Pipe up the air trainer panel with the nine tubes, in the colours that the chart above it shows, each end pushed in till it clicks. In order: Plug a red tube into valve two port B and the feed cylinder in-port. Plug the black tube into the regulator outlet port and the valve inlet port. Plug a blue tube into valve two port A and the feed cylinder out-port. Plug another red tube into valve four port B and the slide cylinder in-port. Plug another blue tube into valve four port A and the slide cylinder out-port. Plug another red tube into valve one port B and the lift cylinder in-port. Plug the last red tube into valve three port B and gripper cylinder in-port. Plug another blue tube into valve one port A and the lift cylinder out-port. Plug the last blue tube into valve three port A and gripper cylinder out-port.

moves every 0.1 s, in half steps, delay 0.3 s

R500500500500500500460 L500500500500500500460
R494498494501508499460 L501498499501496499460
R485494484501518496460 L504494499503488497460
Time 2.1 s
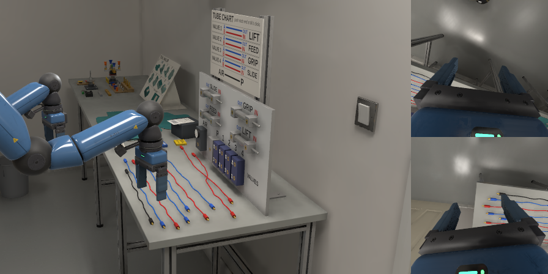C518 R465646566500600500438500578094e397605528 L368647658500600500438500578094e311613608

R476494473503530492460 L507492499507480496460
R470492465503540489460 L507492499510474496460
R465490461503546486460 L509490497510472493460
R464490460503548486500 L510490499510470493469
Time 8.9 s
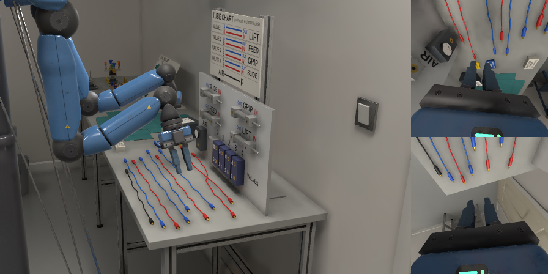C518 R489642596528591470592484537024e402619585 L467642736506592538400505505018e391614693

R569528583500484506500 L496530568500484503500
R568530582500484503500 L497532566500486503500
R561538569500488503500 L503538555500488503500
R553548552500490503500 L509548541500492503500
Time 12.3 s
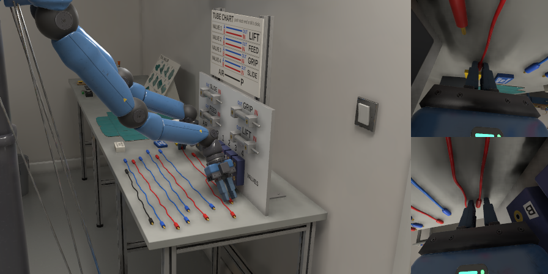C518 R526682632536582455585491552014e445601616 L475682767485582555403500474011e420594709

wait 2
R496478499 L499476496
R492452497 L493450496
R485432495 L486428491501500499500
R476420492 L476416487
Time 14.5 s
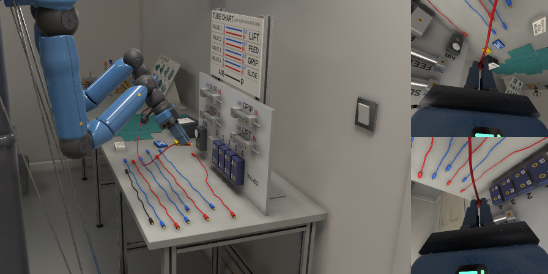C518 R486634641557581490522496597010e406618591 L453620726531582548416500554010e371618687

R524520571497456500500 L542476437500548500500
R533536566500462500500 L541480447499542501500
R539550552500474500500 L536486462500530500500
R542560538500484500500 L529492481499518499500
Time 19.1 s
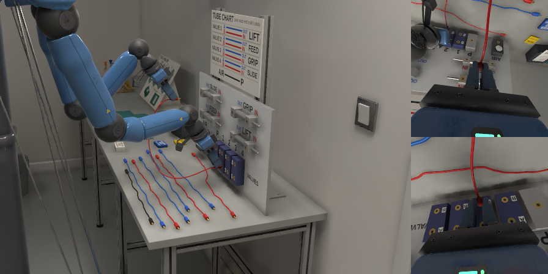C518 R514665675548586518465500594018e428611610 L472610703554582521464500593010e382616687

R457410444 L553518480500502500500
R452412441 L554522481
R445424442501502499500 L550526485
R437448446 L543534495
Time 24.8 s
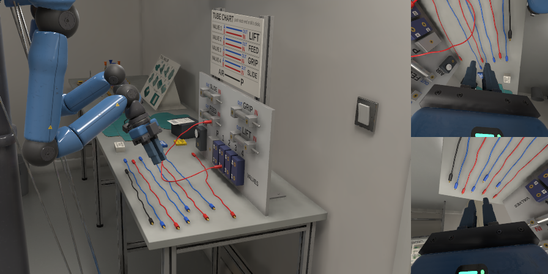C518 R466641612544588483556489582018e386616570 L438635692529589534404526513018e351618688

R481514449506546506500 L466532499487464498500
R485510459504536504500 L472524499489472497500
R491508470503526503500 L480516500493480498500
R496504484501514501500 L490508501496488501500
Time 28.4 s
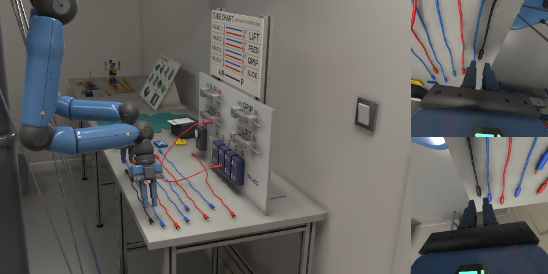C518 R460671593514593465593500536018e383607575 L426671692488593535406501465018e355609687

R501520499483502494500 L497518500518502507500
R503528497479504493500 L499524501522502509500
R501530496478504491500 L499528501524502510500
R500528497482504493500 L496528501520502509500
R499524499489502494500 L497524500513502504500
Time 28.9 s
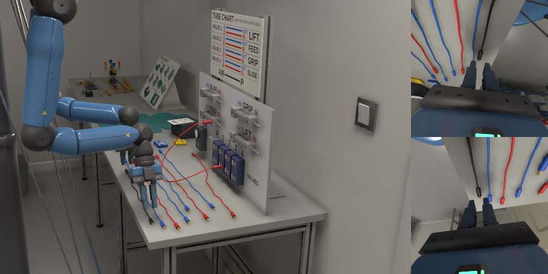C518 R460672593515591461593500536018e385607575 L425672692486591539406501466018e357609687

R500522500 L497522500504500501500
R500522500500500500500 L499522501
R499512499 L499514501
hold
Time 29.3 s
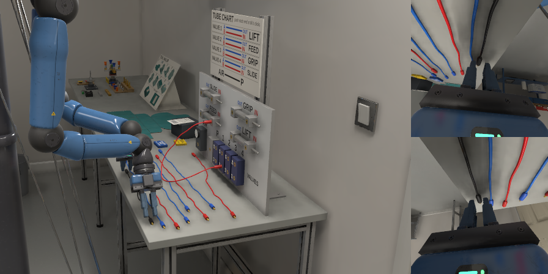C518 R461679592519582446594500533018e390608576 L425679692481582554406500467018e363609685

hold
R501502499500500500482 L500500500500500500482
hold
hold
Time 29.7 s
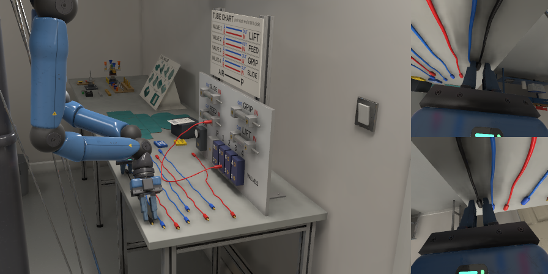C518 R461682592519582446594500533018e390608576 L425682693481582554406500467018e364609685

hold
hold
hold
hold
hold
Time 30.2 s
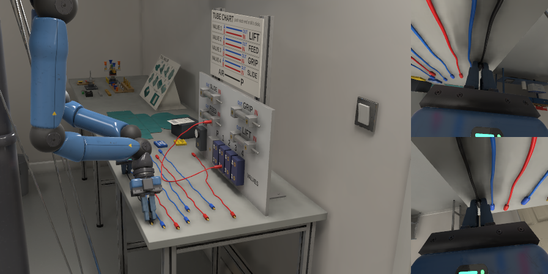C518 R461682592519582446594500533010e390608576 L424682693481582554406500467011e364609685

hold
hold
L503500500
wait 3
R500476500 L501474499
R500448500 L501448499
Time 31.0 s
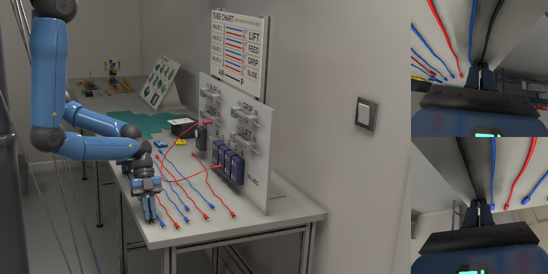C518 R461682592519582446594500533010e390608576 L425682693481582554406500467010e364609685

R499430501 L499430499497500494500
R497420503501500499500 L497420500496500487500
R497402506504498496500 L499404499492502472500
R500392511504494493500 L503392500488506462500
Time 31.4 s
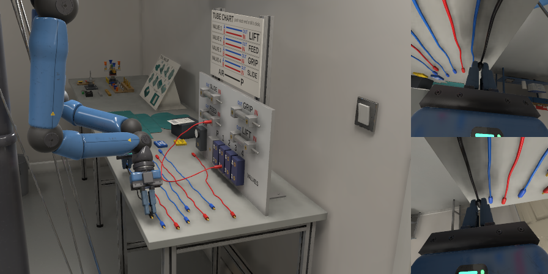C518 R461674592519582447594500533010e389608575 L425674692482582554406500467010e363609685

R504404533503478494500 L513404507492520469500
R510424554500462497500 L522428515498536480500
R516452565499454499500 L528454520504546493500
R517474570499452499500 L531474523508548500500
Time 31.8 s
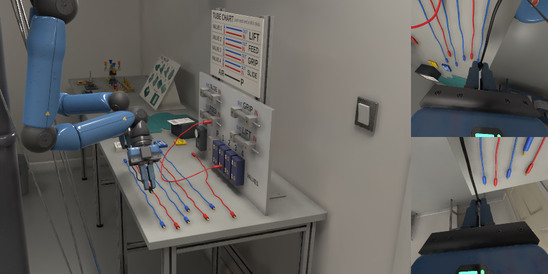C518 R461656594523583450593496536010e385607572 L425655692499588548406516469010e350608689

R516482571497450500500 L532486522511548503500
R513482574497450500500 L532488522513548504500
R511482581500450500500 L533490526511548506500
R511480586499450501500 L535490530510548504500
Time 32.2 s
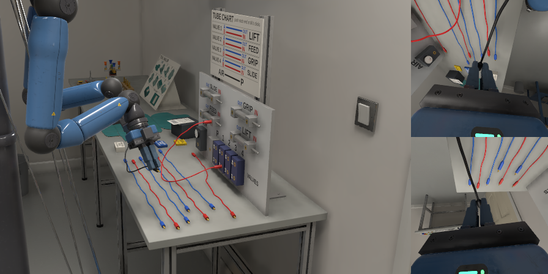C518 R463643609541582461574495568010e389607570 L432644697523586546403523504010e343607691

R511476592497450500500 L539492535511548503500
R511474601499450499500 L542494538511550506500
R509472611499450501500 L546498545511550506500
R508470618499450501500 L550500549510548504500
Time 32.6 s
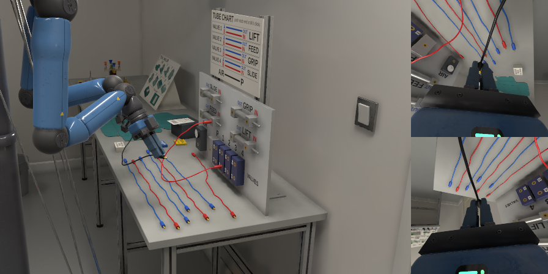C518 R466639627553582478542497591010e393608573 L440642703536583542411518541010e341606689

R506468622499454501500 L553500552510544504500
R505466623499456501500 L551502553510542504500
R506466622500456500500 L554506556510544504500
R506468616500458500500 L557512556511542503500
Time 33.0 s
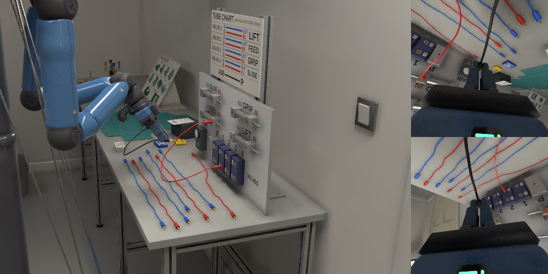C518 R468633652557582498506498600010e400609583 L450641713547582533432510572010e344607683

R511474595500466500500 L560526551508532503500
R516482571500476500500 L561540541506522503500
R520492544500486500500 L560550531504514501500
R522498523500494500500 L558556525
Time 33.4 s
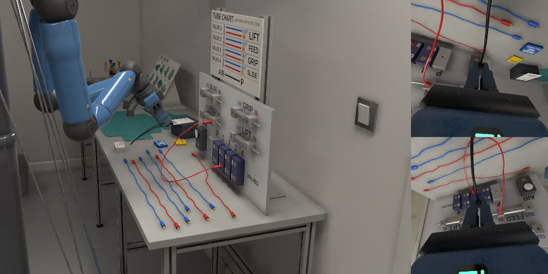C518 R469625679555582515474500596010e407607600 L463644725553582523457502590010e356609683

R522502509 L556558521
R521502507 L552558517
R515502505 L542550512
R511500503 L531538509
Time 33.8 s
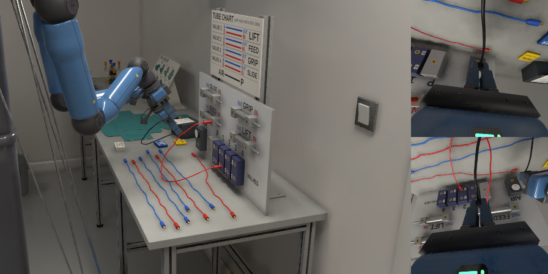C518 R474624688553582520465500594010e411605608 L476656733554582520465500594010e370609689

L524526505
L517520503
L510510502
hold
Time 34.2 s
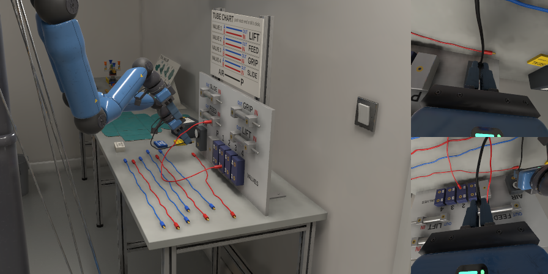C518 R477624689554582520465500594010e413605610 L485666736554582520465500594010e380607693

hold
hold
hold
hold
hold
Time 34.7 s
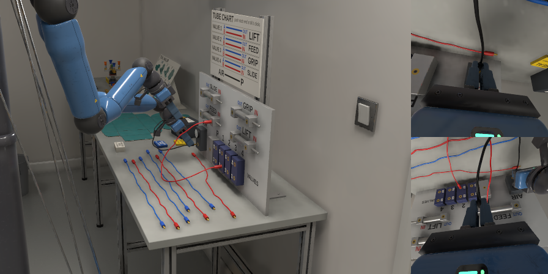C518 R477624689554582520465500594010e413605610 L487668736554582520465500594010e383606694

hold
L503500503
L510502504
L514500506
L515500505
L515498507501500499500
L518498507
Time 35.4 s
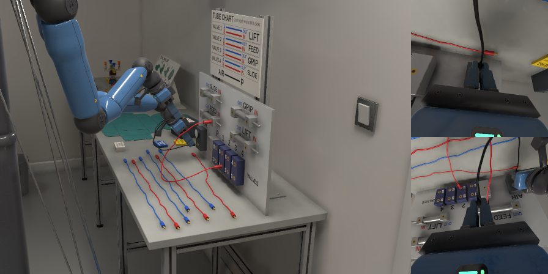C518 R477624689554582520465500594010e413605610 L489668737554582520465500594010e384606695

L522498509501500496500
L527498510
hold
hold
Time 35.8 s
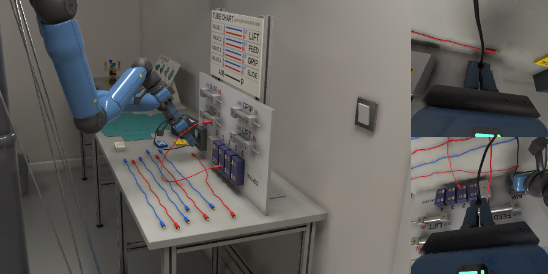C518 R476624688554582520465500594010e413605610 L490668738554582520465500594010e387605696

L510498504503500497500
L501498501501500499510
L500498500500500500508
hold
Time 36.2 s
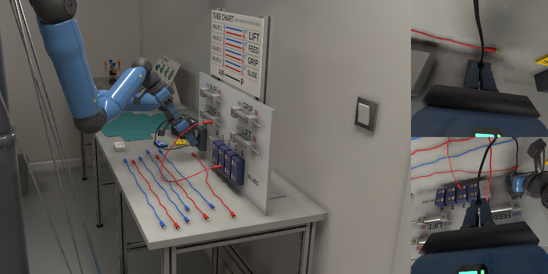C518 R476624689554582520465500594010e413605610 L491668738554582520465500594010e388604696

hold
hold
L500500500
L499498501
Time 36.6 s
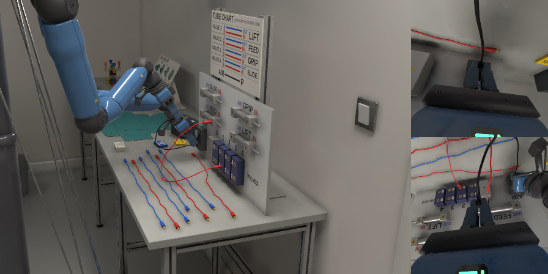C518 R477625689554582520465500594010e413605610 L491668738553582520465500594011e388605696

L489480497
R504500499504500501500 L477460494
R514500492515498507500 L468448492
R524502482527498513500 L462440492
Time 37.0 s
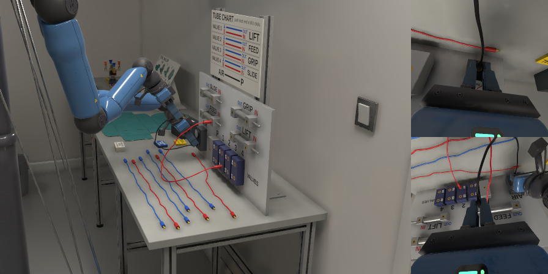C518 R477624689554582520465500594010e413605610 L491667738554582520465500594018e388605696

R536502477538500519500 L456436492
R544502474545498521500 L453432495
R546502473548498521500 L452428496
R544504477545500521500 L448430495
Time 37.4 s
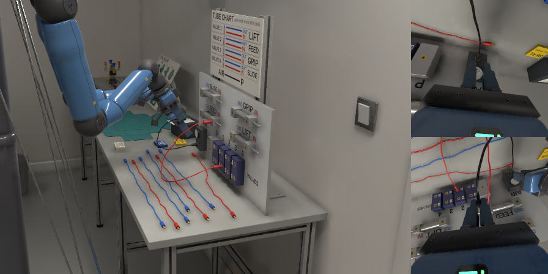C518 R481625686547582532465484592010e413606606 L484655737554582520465500594018e380607693

R540520492539500518500 L439438492
R534540506532498513500 L431448492
R524558524518500507500 L429468490
R513570540506500503500 L434486486
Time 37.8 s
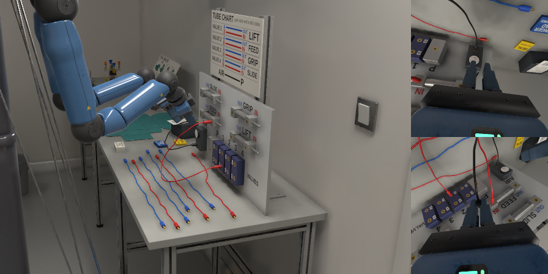C518 R491626681534573560470448580010e414607597 L472639735554582520465500594018e371608690

R506576547501500501500 L437496486
R505576548 L438496488
R503576547 L438496488
R505570543 L442496486
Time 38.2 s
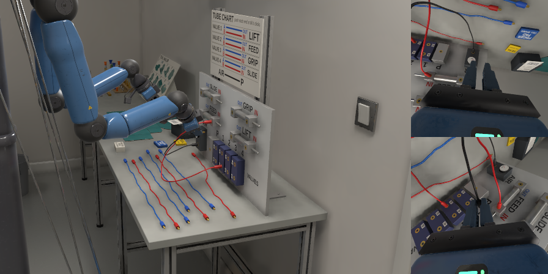C518 R496640687530566569473437573010e416607597 L457633732554582520465500594018e360609684

R504556535 L458498491
R505538528 L477498494
R507526524 L492500497
R508520523
